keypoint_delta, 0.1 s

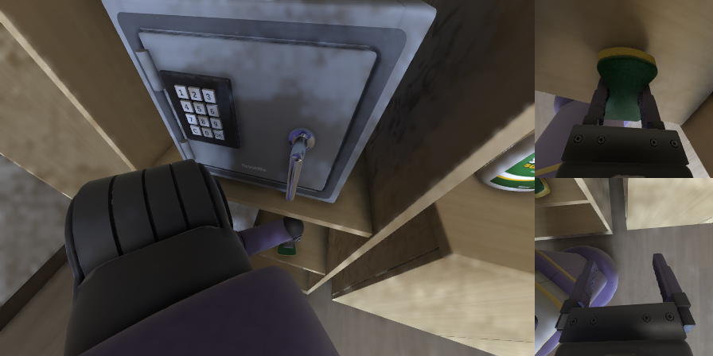R 233 452 -92, 21 78 59, 96 -6 -26, 68. L 68 631 240, 2 98 21, 100 0 -8, 35. Head 62 51. Camera 1124, 0 77 63, 100 0 0

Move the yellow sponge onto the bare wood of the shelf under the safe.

R500500500 L501503501495501501504501500
